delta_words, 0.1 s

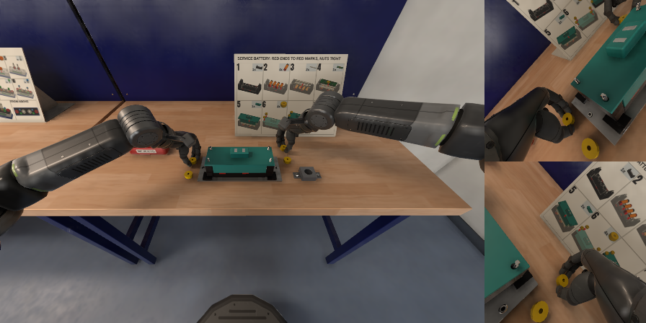R 158 393 465, 0 100 0, -33 0 94, 21, tips 15 30 125, 24 65 126, 6 66 126, -10 40 66, -22 39 60. L -174 394 397, 0 100 0, -32 0 -95, 20, tips 15 -29 125, 24 -65 126, 6 -64 126, -10 -41 66, -22 -39 59. Base. Head 0 36. Camera 412, 0 71 70, 100 0 0

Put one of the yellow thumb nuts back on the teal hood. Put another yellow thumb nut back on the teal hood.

R right 1 close 16t500504499i500498499m500497499r500500499l500500500 L right 0 close 16t501486496i499507498m500505498r500500498l501500499 B500500500
